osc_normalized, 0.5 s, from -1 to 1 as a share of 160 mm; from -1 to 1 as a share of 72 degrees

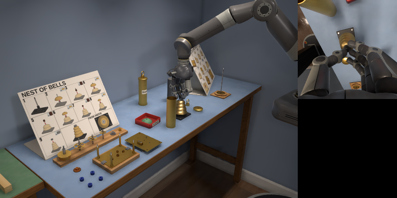R 582 305 120, -1 0 -100, 99 -16 -1, 4, tips 0 -13 172, 30 9 176, 0 15 178, -30 9 176. Camera -374 1380 701, 69 -61 -39, -66 -75 0

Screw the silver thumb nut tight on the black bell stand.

[-0.004, 0.012, 0.001, -0.006, -0.004, -0.741, 1.00, 0.000, 0.000, 0.000, 0.000, 0.000, 0.000, 0.000, 0.000, 0.000, 0.000, 0.000, 0.000]
